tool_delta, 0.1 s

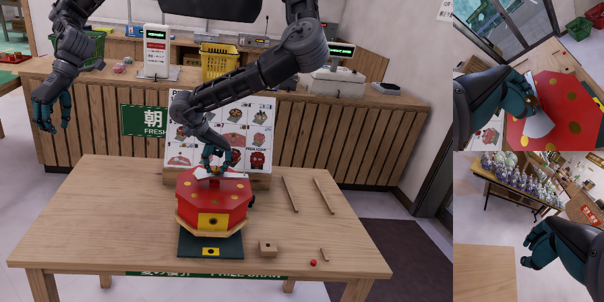R -414 374 754, 0 100 0, -44 0 -90, 22, tips 15 29 124, 24 66 126, 7 65 125, -10 41 66. L 18 502 817, 0 100 0, -97 0 -22, 24, tips 16 -27 125, 24 -65 125, 7 -67 125, -10 -43 55. Base. Camera 1516, 5 47 88, 99 -10 0

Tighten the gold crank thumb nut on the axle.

R500500500t500500500i500500500m500500500r500499500 L500500500500500500485t500489498i499505499m500505498r500501501 B500500500
